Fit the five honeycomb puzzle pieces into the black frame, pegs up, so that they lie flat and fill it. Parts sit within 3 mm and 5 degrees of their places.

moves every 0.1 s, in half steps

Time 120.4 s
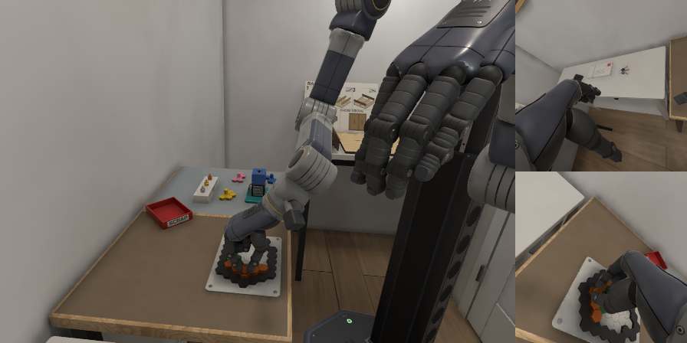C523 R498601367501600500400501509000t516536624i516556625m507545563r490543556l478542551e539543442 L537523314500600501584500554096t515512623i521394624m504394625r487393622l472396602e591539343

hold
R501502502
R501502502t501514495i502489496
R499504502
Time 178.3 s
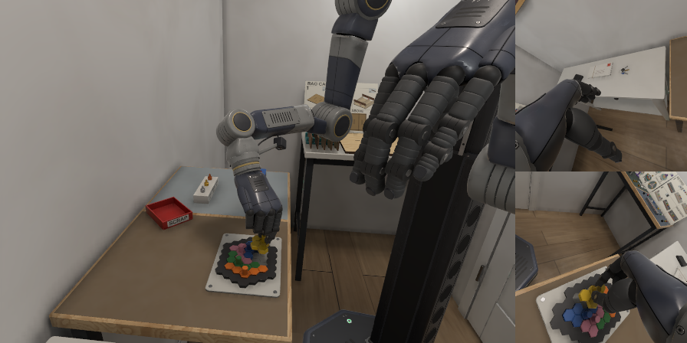C523 R507593383499600500553501415000t516536624i517557625m506545562r489543556l478542551e551546450 L537523314500600500584500554096t515512623i521394624m504394625r487393622l472396602e591539342

R504500493498490499500
hold
hold
R501500502500500500500
hold
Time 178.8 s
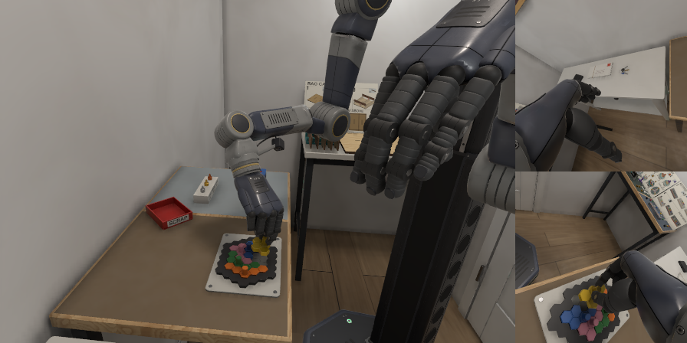C523 R508594382500600500556500417000t516536624i517557625m506545562r489543556l478542551e549546449 L537523314500600500584500554096t515512623i521394624m504394625r487393622l472396602e591539342

R501504502500498500500
R501510504
R501516504498496501500
R499518504
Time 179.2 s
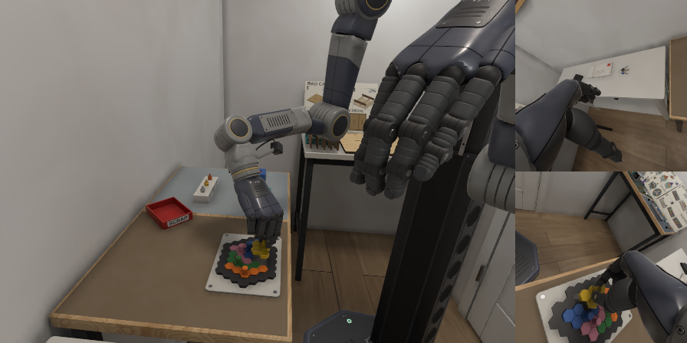C523 R507597383499600499558500418000t516536624i517557625m506545562r489543556l478542551e549546449 L537523314500600501584500554096t515512623i521394624m504394625r487393622l472396602e591539342

R499518502
R501516502
R503510503
R501506502
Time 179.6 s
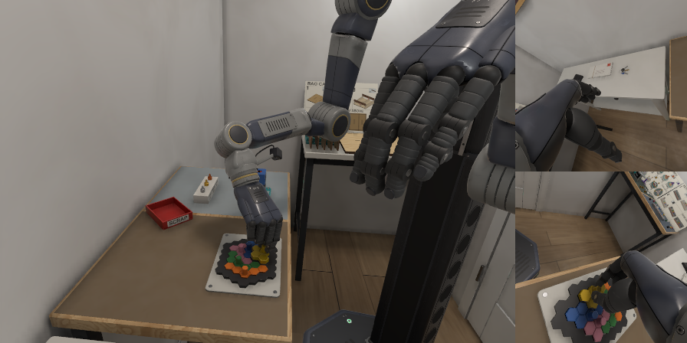C523 R507600383499600499558500418000t516536624i517557625m506545562r489543556l478542551e549546449 L537523314500600500584500554096t515512623i521394624m504394625r487393622l472396602e591539342

hold
R502500501
hold
R502500501500498500500
hold
R502498501
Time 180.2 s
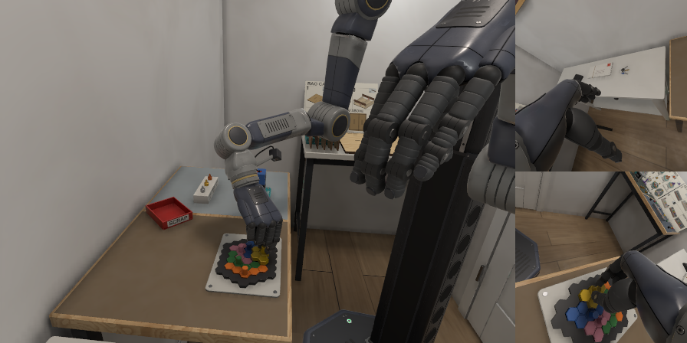C523 R507600383499600499558500419000t516536624i517557625m506545562r489543556l478542551e549546449 L537523314500600501584500554096t515512623i521394624m504394625r487393622l472396602e591539342

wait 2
R500500500
hold
R502500501
R501502502
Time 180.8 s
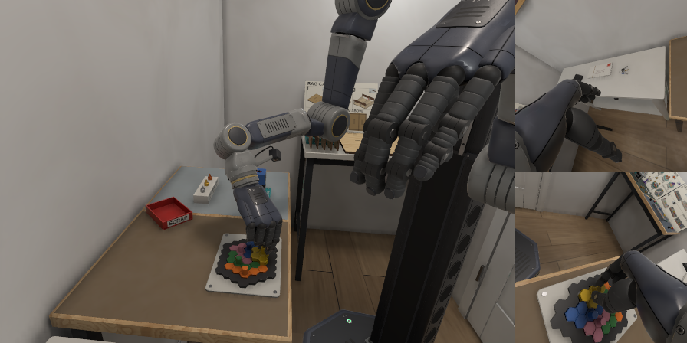C523 R507600383499600499558500419000t516536624i517557625m506545562r489543556l478542551e549546449 L537523314500600500584500554096t515512623i521394624m504394625r487393622l472396602e591539342

R501502502
hold
R502500501
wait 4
R500500500
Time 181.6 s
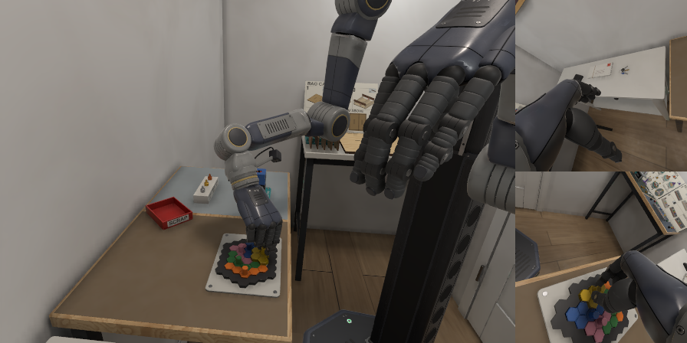C523 R507601383499600499558500419000t516536624i517557625m506545562r489543556l478542551e549546449 L537523314500600501584500554096t515512623i521394624m504394625r487393622l472396602e591539342

hold
R502502501
hold
R501504502
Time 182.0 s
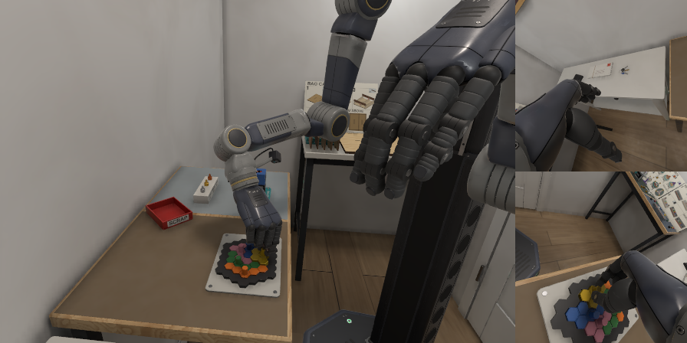C523 R507601383499600499558500419000t516536624i517557625m506545562r489543556l478542551e549546449 L537523314500600501584500554096t515512623i521394624m504394625r487393622l472396602e591539342

R501504502
R502502501
R502502501
hold
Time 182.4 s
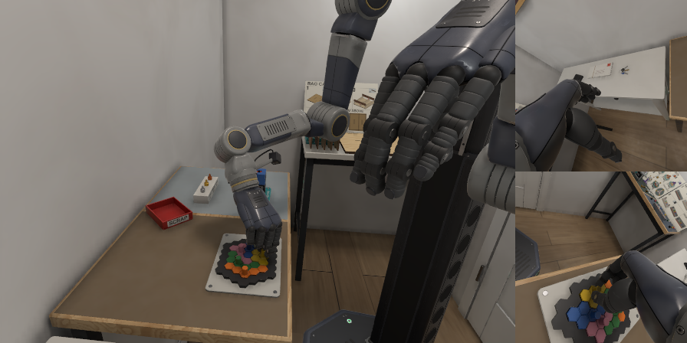C523 R507602383499600499558500419000t516536624i517557625m506545562r489543556l478542551e549546449 L537523314500600500584500554096t515512623i521394624m504394625r487393622l472396602e591539342

R501500502
hold
hold
hold
R502500501t501507498i500492498
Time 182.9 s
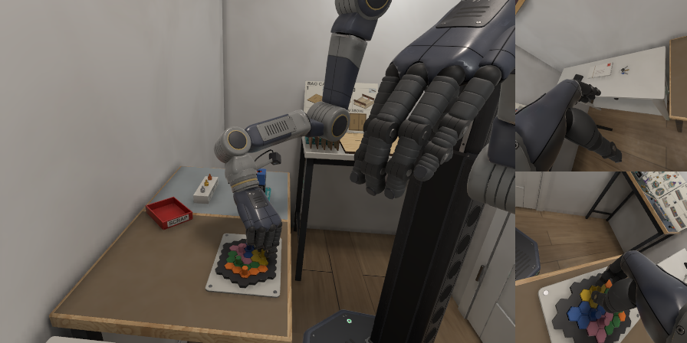C523 R507602383499600499558500419000t516536624i517557625m506545562r489543556l478542551e549546449 L537523314500600500584500554096t515512623i521394624m504394625r487393622l472396602e591539342

Rt500501500i500499500
Rt500498500i500501500
Rt500497500i500503500
Rt500496500i500504500
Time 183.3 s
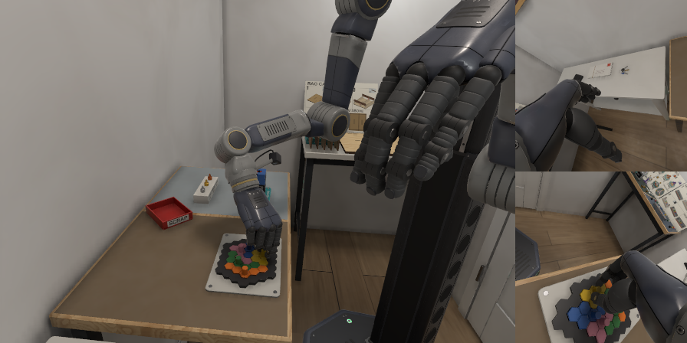C523 R507603383499600499558500419003t515534625i516559626m507545562r489543556l478542551e549546449 L537523314500600500584500554096t515512623i521394624m504394625r487393622l472396602e591539342

Rt500493500i499507500m500500502r500499502l500499501
Rt500495500i499505500m500499507r501496504l501498504
Rm500499505r500499505l500498503
Rm500499508r500499503l501498505
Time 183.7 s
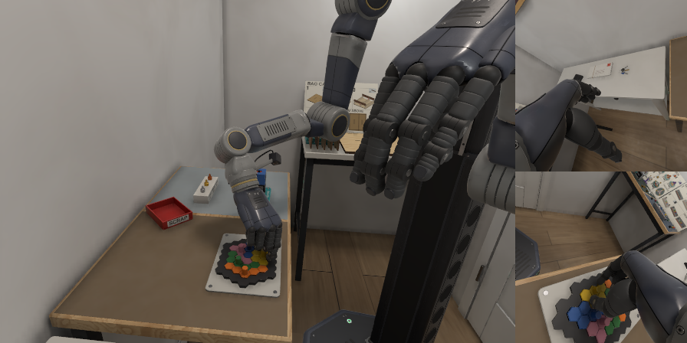C523 R507603383499600499558500419011t515528625i516566626m507544566r490541558l478541553e549546449 L537523314500600501584500554096t515512623i521394624m504394625r487393622l472396602e591539342

Rr500501505l500500503
Rm500500505l500501503
Rl500500502
Rm500500502r500500502
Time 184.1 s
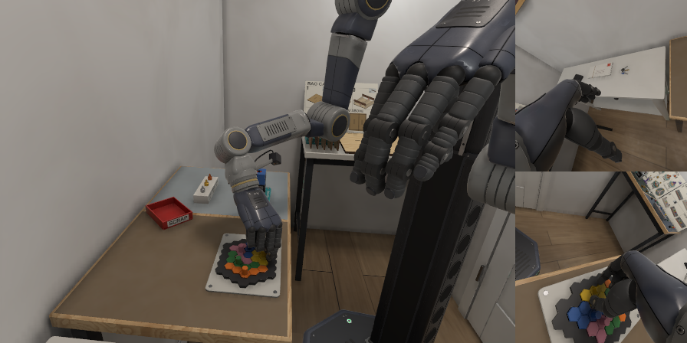C523 R507603383499600499558500419011t515528624i515566626m507543574r490541565l478540558e549546449 L537523314500600500584500554096t515512623i521394624m504394625r487393622l472396602e591539342

hold
Rr500499501l501500501
R502494501r500499501l501500501
R502486501
R502480501l500499501
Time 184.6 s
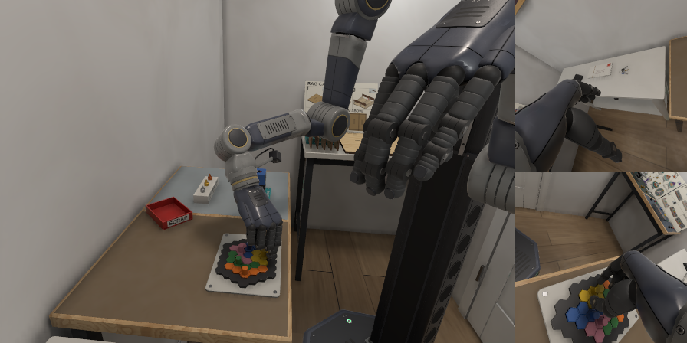C523 R507601383499600499558500419011t515528624i515566626m507543574r490540566l479540559e549546449 L537523314500600500584500554096t515512623i521394624m504394625r487393622l472396602e591539342

R502474501
R501468502
R499466502
R500476500
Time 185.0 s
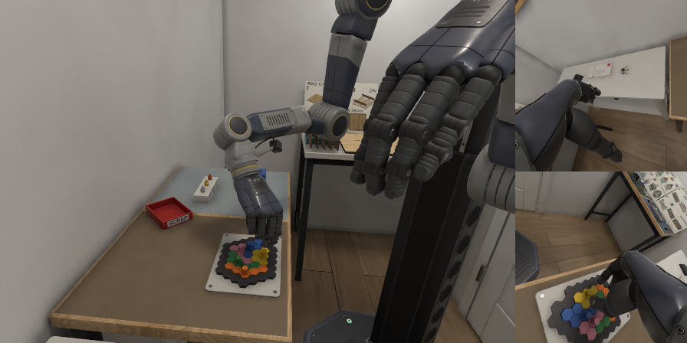C523 R507594383499600499558500419011t515528624i515566626m507543574r490540566l478539560e549546449 L537523314500600501584500554096t515512623i521394624m504394625r487393622l472396602e591539342

R502488501
hold
hold
hold
R507494504500504500500t500492500i500507500
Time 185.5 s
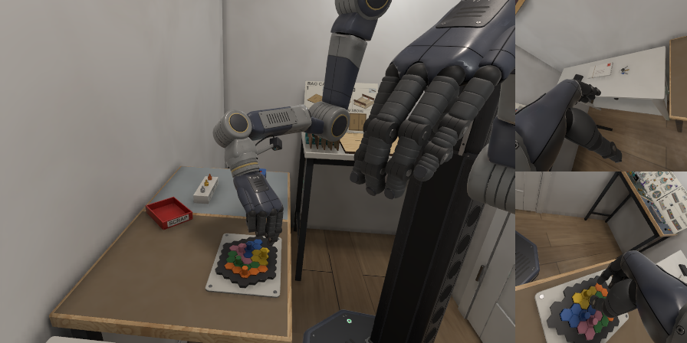C523 R507593383499600499558500419011t515528624i515566626m507543574r490540566l478539560e549546449 L537523314500600501584500554096t515512623i521394624m504394625r487393622l472396602e591539342

R515486506500508500500t500484500i500516500
R522480510500514500500t500477500i500523500
R530476513500518500500t500474500i500526500
R532474513500518500500t500473498i500525497
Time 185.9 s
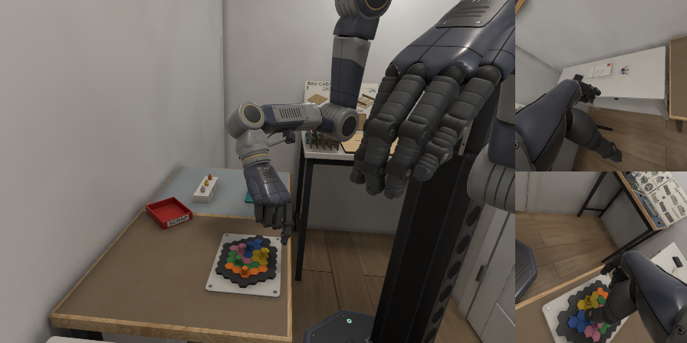C523 R512589385499600499548500412052t515502625i515594626m507543574r490540566l478539560e556547451 L537523314500600501584500554096t515512623i521394624m504394625r487393622l472396602e591539342

R532474513501518498500t500482498i500517497
R530474513501518498500
R530474513502518501500
R530474513502518501500
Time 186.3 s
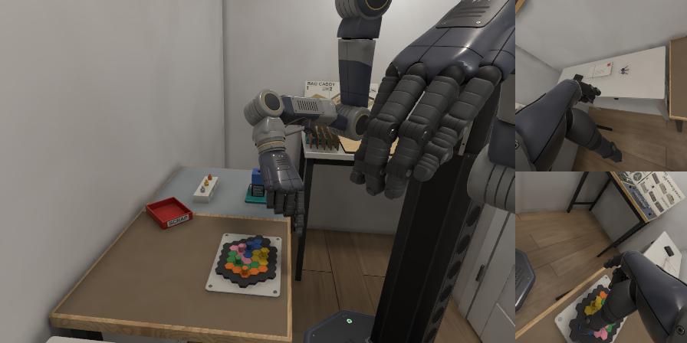C523 R519583388499600500535500406071t515488623i515606623m507543574r490540566l478539560e565547454 L537523314500600501584500554096t515512623i521394624m504394625r487393622l472396602e591539342

R532474513501516498500
R532472513501516498500
R530472513501518498500
R530474513500518500500
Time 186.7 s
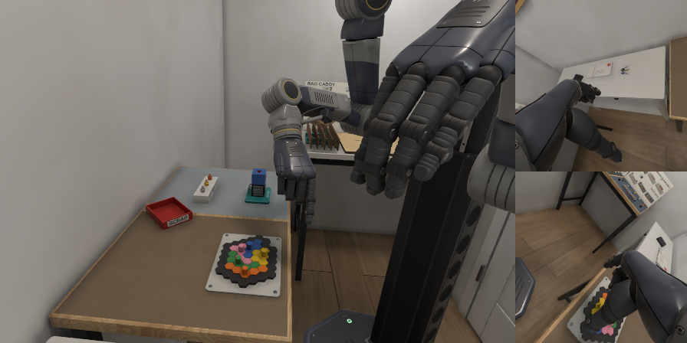C523 R525577390500600500522500403071t515488623i515606623m507543574r490540566l478539560e574546457 L537523314500600501584500554096t515512623i521394624m504394625r487393622l472396602e591539342

R530474513500518500500
R524478509500514500500
R517486507501508498500
R509494505501504498500e511496497
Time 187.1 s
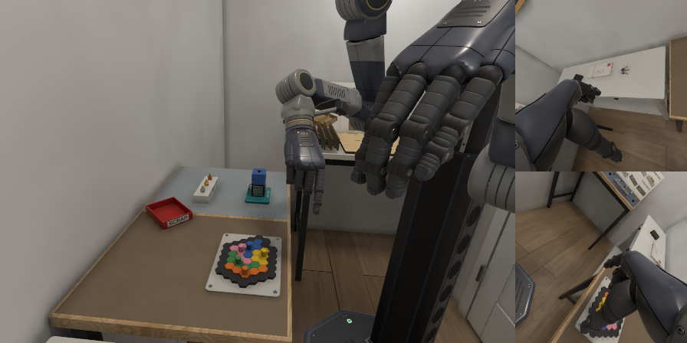C523 R530573392501600500514500401071t515488623i515606623m507543574r490540566l478539560e581544460 L537523314500600501584500554096t515512623i521394624m504394625r487393622l472396602e591539342

R503498503500502500500
hold
hold
hold
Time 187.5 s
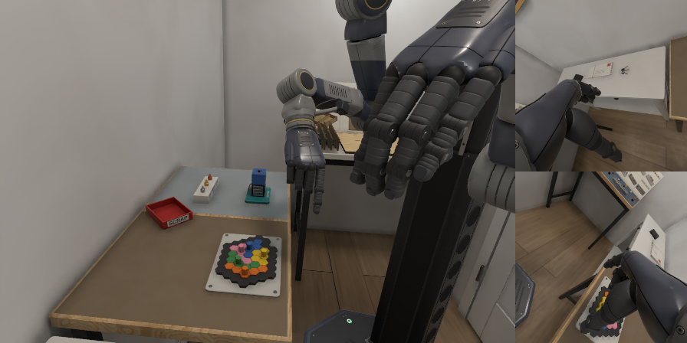C523 R530573392501600500513500401071t515488623i515606623m507543574r490540566l478539560e583544459 L537523314500600501584500554096t515512623i521394624m504394625r487393622l472396602e591539343

hold
hold
hold
hold
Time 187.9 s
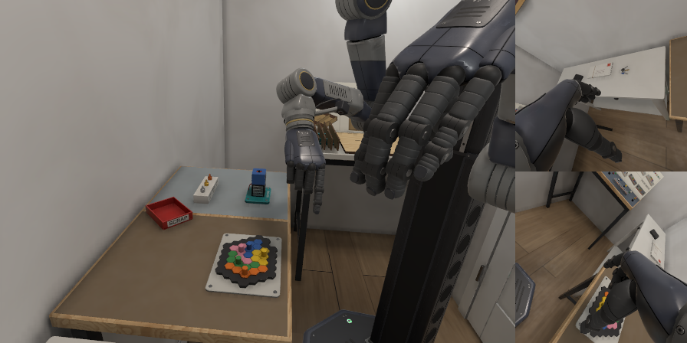C523 R530573392501600500513500401071t515488623i515606623m507543574r490540566l478539560e582544459 L537523314500600501584500554096t515512623i521394624m504394625r487393622l472396602e591539343

hold
hold
hold
hold
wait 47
done
